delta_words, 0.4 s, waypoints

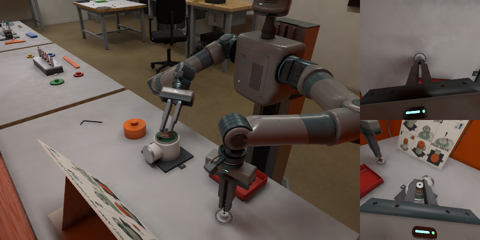R -49 541 816, -28 56 -78, -94 0 33, 22. L 133 612 524, 0 100 0, -80 0 60, 9. Base. Camera 665, 0 52 85, 100 0 0

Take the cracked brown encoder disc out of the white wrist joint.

R right 0 tipaway 0 close 22 L left 1 down 11 tipaway 0 close 9
